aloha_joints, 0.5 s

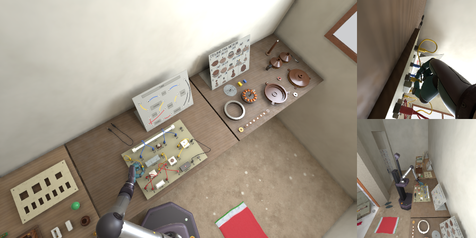R joints -45 53 -15 117 76 -61 -79, 519 36 51, 26 -88 -39, 96 24 11, 0, tips 15 35 106, 19 54 109, 7 45 63, -10 43 56, -22 42 50. Torso joints 641. Base. Camera 276 1 1323, 35 -21 -91, -31 -95 9
[-0.792, 0.918, -0.263, 2.035, 1.320, -1.062, -1.375, 0.00, 0.015, 0.035, 0.106, 0.019, 0.054, 0.109, 0.007, 0.045, 0.063, -0.010, 0.043, 0.056, -0.022, 0.042, 0.050, 0.641, 0.000, 0.000, 0.000]

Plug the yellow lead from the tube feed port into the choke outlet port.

[-0.790, 0.918, -0.264, 2.035, 1.320, -1.059, -1.378, 0.00, 0.020, 0.054, 0.095, 0.023, 0.034, 0.095, 0.007, 0.045, 0.063, -0.010, 0.043, 0.056, -0.022, 0.042, 0.050, 0.641, 0.000, 0.000, 0.000]
